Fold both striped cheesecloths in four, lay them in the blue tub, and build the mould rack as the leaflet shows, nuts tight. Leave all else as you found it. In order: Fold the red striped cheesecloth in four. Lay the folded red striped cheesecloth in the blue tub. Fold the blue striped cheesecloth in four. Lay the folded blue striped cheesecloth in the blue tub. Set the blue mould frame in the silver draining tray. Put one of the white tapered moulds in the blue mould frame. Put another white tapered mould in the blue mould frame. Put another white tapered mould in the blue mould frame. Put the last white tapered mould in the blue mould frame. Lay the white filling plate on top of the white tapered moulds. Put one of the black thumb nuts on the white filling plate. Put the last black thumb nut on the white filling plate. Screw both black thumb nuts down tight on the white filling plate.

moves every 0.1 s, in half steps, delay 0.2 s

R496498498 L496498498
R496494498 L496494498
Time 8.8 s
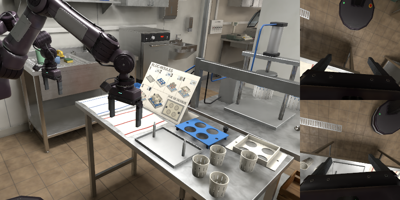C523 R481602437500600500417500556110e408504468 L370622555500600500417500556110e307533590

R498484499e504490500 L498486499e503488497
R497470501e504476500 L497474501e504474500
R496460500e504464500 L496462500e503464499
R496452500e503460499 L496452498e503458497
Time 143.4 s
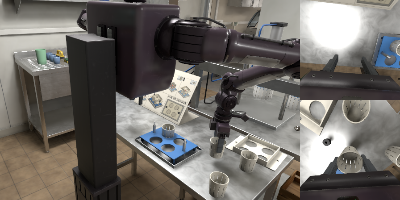C523 R577639460500600501491501400066e602531402 L486627539500600500566500425070e422525559

R416458535
R403484542
R398498542
R400498543
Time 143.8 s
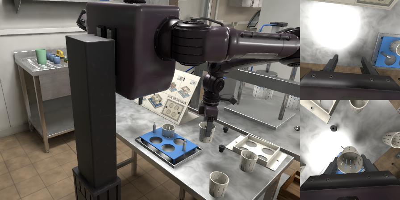C523 R563626467500600500491500400066e602525410 L486627539500600500566500425070e422526558

R400496543500498500500e461498616
R399496540e450490616
R399498540e445502603
R398500542e433498598
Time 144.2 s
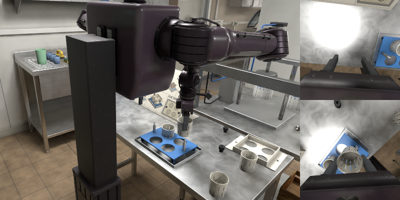C523 R541626477501600500492500400066e596528435 L486627540500600500566500425070e422526559

R404506538e426494591
R415516534e432510571
R441540521501498503500e449526544
R473560508e473542517
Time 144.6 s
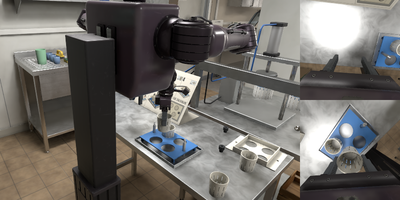C523 R519627486501600499492500400066e581527457 L486627540500600500566500425070e422525559

R494558500e488548502
R500546496e495542496
R502524496e496518498
Re498506499
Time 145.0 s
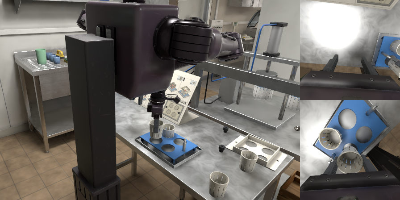C523 R513639489500600500493500400066e574536463 L486627540500600500566500425070e422525559

hold
hold
R502520496
R502540496
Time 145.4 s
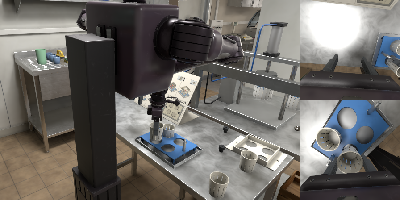C523 R513641489500600500493500400066e573539463 L486627540500600500566500425070e422525559

R502540496
R500530496500500500514
R499516497
hold
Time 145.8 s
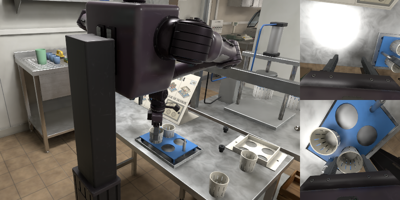C523 R513648489500600500493500400066e572542462 L486627540500600500566500425070e422525559

hold
hold
hold
hold
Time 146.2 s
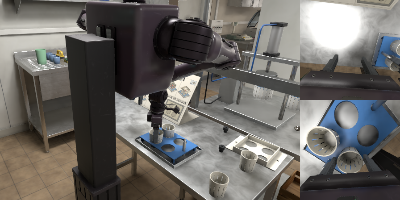C523 R513650489500600500493500400080e572544462 L486627540500600500566500425070e422525559

hold
R500478496
R500454496500500500510
R504434491e515456500
R510428480
R530450454
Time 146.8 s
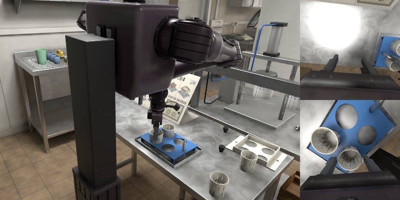C523 R513645488500600500493500400080e573541462 L486627540500600500566500425070e422525559

R551480428
R563496416500502500500
R564500414
R561500415
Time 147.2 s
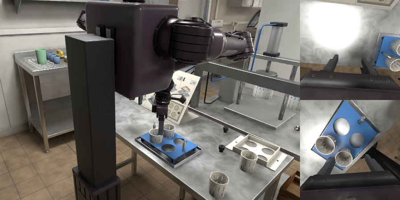C523 R520634480500600500493500400090e582533456 L486627540500600500566500425070e422525559

R560498417e550476417
R560498417e546472409
R560498417e544488384 Le502498501
R559498416e537514347
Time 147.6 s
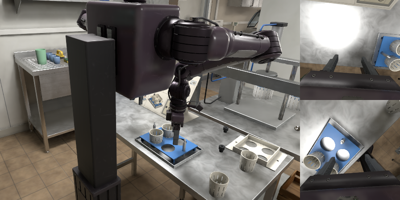C523 R534634461500600500492500400090e595530438 L486627540500600500566500425070e422525559

R561500415e520524320
R563504411e495518314
R564500414501502498500e475488325
R560498417e455474336
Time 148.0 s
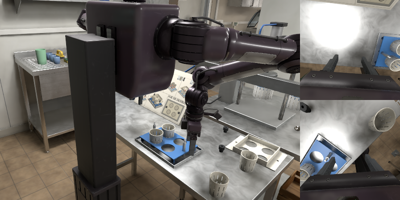C523 R547634444499600500492500400090e602531406 L486627540500600500566500425070e422525559

R558500422e434484341
R549508429e421502366
R543518438e429504404
R534524455e457500448
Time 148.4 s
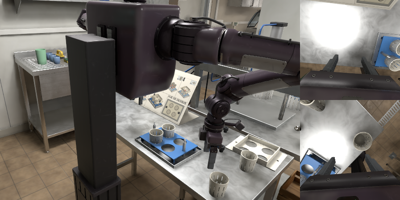C523 R561634426500600500491500400090e592528368 L486627539500600500566500425070e422525559

R522524472e479500476
R510516487
R502504496
hold
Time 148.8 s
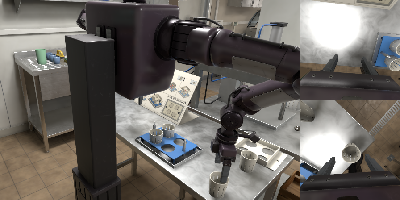C523 R568639415500600500492500400090e581529353 L486627539500600500566500425070e422525559

hold
hold
hold
R496516498
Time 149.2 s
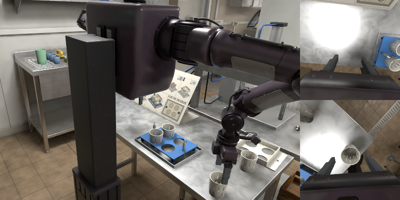C523 R569639415500600500492500400090e581529353 L486627539500600500566500425070e422525559

R494534498
R494542498e515516521
R494542498e513520521
R495536496
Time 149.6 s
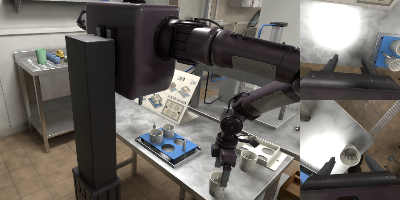C523 R568643415500600500492500400090e583530355 L486627539500600500566500425070e422525559

R498526499
R498514499
hold
hold
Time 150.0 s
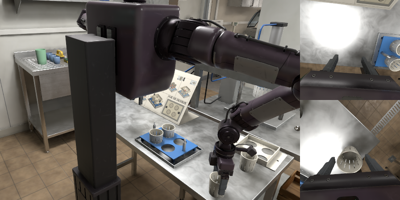C523 R568651415500600500491500400090e585533358 L486627539500600500566500425070e422525559

R498498499500500500460
R498498499500500500460
R500498500500500500460
hold
R498500499500500500460
R498500499500500500460
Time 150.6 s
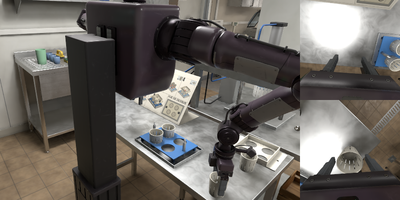C523 R568652415500600500492500400083e586533359 L486627539500600500566500425070e422525559

R498500499500500500490
R499500497500500500490
R499500497500500500490
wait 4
R497480503
R495456507
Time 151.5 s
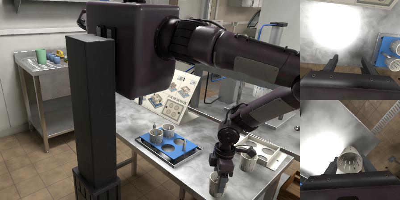C523 R568652415500600500491500400065e586533359 L486627539500600500566500425070e422525559

R494430508
R492414514
R487412531
R479422550
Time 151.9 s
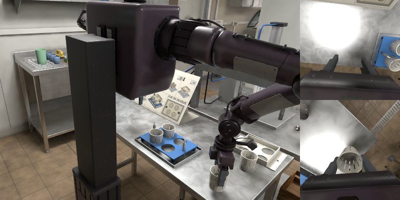C523 R567643416500600500491500400065e583531355 L486627539500600500566500425070e422525559

R473450571
R468478588e580518631
R464492598
R463496599
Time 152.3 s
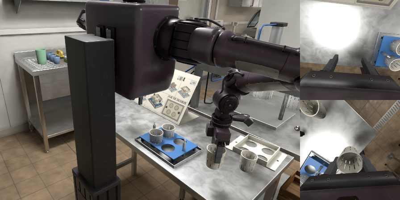C523 R563627426500600500491500400065e589531363 L486627539500600500566500425070e422525559

R459496598e534496659
R460496596502498501500e518470657
R463496595e501474639
R463498595e483482629
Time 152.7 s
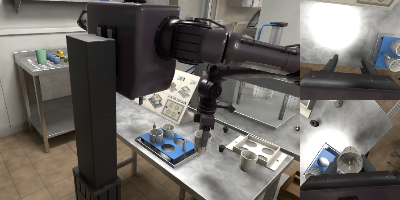C523 R556626449500600499491499400065e602533397 L486627540500600500566500425070e422525559

R465498596e476486616
R468500593e467498601
R467508586
R469520574
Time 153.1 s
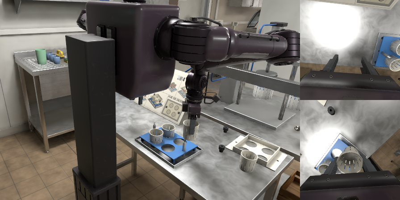C523 R548626470500600500492500400065e599528427 L486627540500600500566500425070e422525559

R481542546
R492560518
R499558502
R502542494
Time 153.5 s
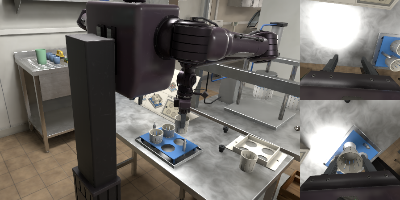C523 R542631487500600499492499400065e592533442 L486627540500600500566500425070e422525559

R502522494
hold
hold
hold
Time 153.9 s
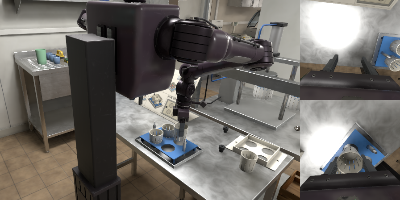C523 R542641487499600500492500400065e591538443 L486627539500600500566500425070e422525559

R502510494
R504522491
R503530493
R500532494e493512506
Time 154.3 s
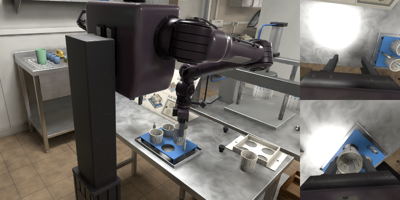C523 R542642487500600500492500400065e591539443 L486627540500600500566500425070e422525559

R500528496
R500520500501500498515
R501510498
hold
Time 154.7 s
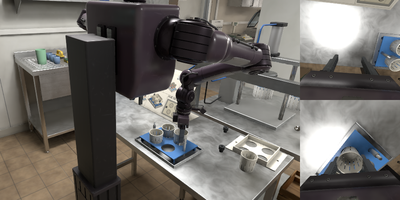C523 R542648486500600500492500400065e590542443 L486627540500600500566500425070e422525559

hold
hold
hold
hold
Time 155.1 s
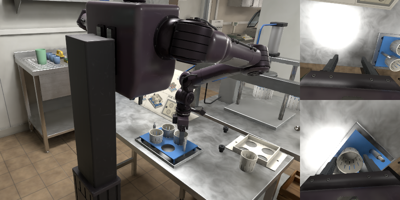C523 R542650486500600500492500400080e589543443 L486627540500600500566500425070e422525559

hold
R499476497
R499450497500500500510
R509430493
R523426486
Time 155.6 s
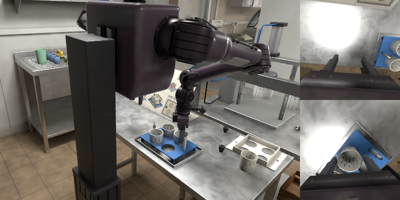C523 R542646486500600500492500400080e590542443 L486627540500600500566500425070e422525559

R556450469
R586482455
R602498447e533474414
R602500447e527474414
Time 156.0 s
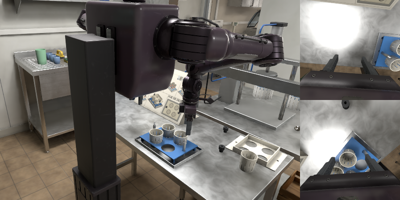C523 R551634482501600500492500400090e595533436 L486627540500600500566500425070e422525559

R599500448e521478413
R598498447e514482415
R597498449500500500500e508480423
R598498447
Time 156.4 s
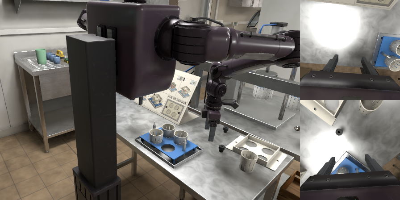C523 R574634471500600500492500400090e602528416 L486627540500600500566500425070e422525559

R598498447
R595500448
R586508453
R573516461
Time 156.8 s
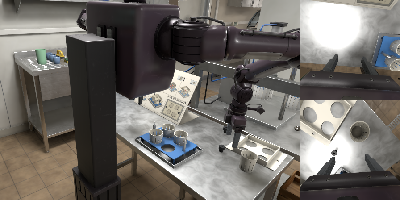C523 R595634460500600500492500400090e602524399 L486627540500600500566500425070e422525559

R553524472e497522486
R534526481
R515516489
hold
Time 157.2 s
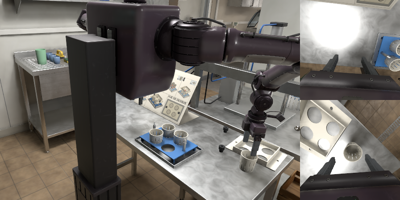C523 R610638453500600500492500400090e601526392 L486627539500600500566500425070e422526559

hold
hold
R498500499
R495508496
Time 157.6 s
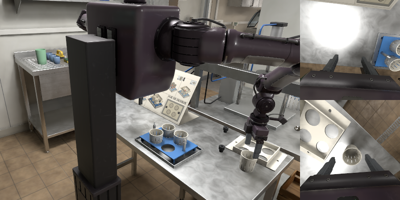C523 R611640452500600500492500400090e601527391 L486627539500600500566500425070e422526558

R489520491
R487532490
R494540493
R497540497
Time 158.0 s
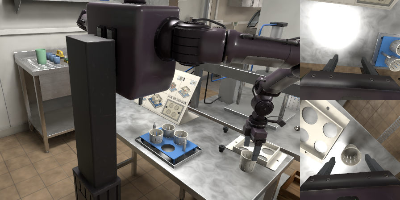C523 R610643451500600500492500400090e601529392 L486627539500600500566500425070e422526558

R499532497
R498520499
hold
hold
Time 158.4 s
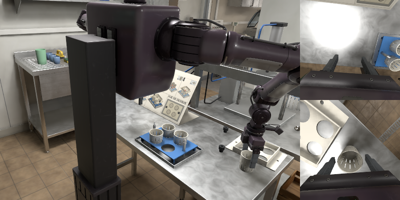C523 R609651450500600500492500400090e601533394 L486627540500600500566500425070e422526558

R499498497500502500460
R499498497500502500460
R500498500500500500460
hold
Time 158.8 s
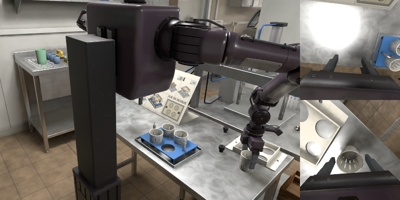C523 R609651450500600500492500400090e601533394 L486627539500600500566500425070e422526558

R498498499500500500460
R499498497500500500460
R499500497500500500490
R499500497500500500490
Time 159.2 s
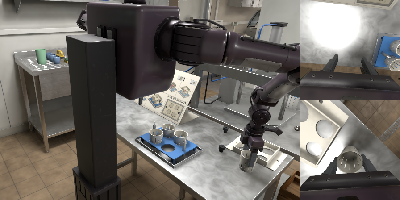C523 R609651451500600500492500400066e601533394 L486627540500600500566500425070e422526558

R498498499500500500490
hold
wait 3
R494478498
R493456497
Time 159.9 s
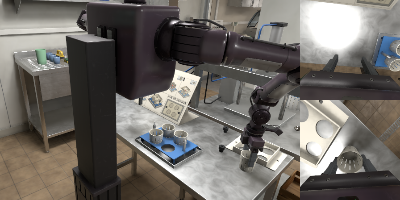C523 R609651451500600500492499400066e601533395 L486627539500600500566500425070e422526558

R489432500
R482414501e499460482
R466410508
R448422511
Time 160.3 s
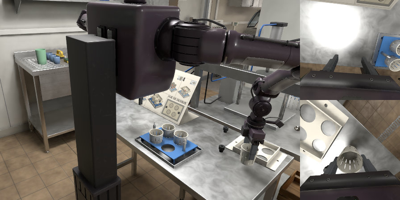C523 R608640451500600500492500400066e601529391 L486627539500600500566500425070e422526558

R426452517
R410478523
R401494524
R401498526e511506552
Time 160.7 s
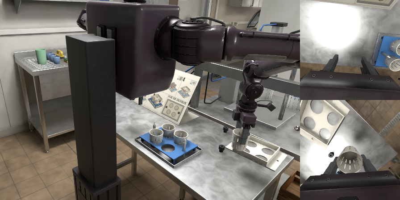C523 R595626454500600500492500400066e600523388 L486627539500600500566500425070e422525559

R399498525e511504563
R399498525e504508573
R401500526502498501500
R401500526
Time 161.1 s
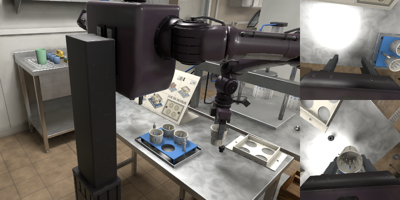C523 R573626460500600499492499400066e602524399 L486627540500600500566500425070e422525559

R401498524
R401498524500500500500
R399498525e470500613
R401498524e458488617
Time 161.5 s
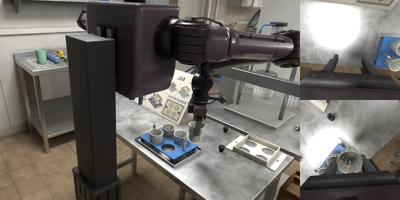C523 R551626466500600500492500400066e601528417 L486627540500600500566500425070e422525559

R409508521
R421522517
R453544509
R482560501
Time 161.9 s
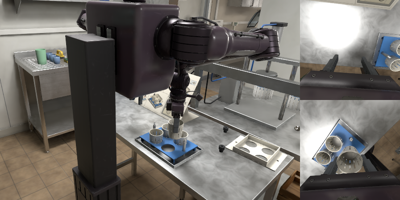C523 R530627472500600500493500400066e593529441 L486627540500600500566500425070e422525559

R499556497
R502542496
R501522498
hold
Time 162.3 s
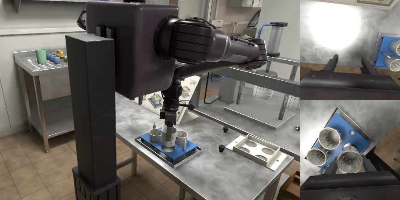C523 R526639473500600500492500400066e588538447 L486627540500600500566500425070e422525559

hold
hold
R500510496
R502524494
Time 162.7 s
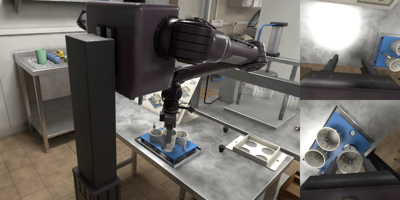C523 R526641473500600500493500400066e588540447 L486627540500600500566500425070e422525559

R502532496
R501532498e491512505
R498526499
R498518499501500498514
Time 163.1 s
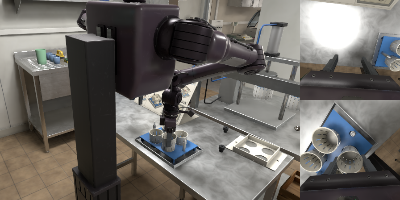C523 R526646473500600500492500400066e587543447 L486627540500600500566500425070e422525559

R500510496
hold
hold
R501498498
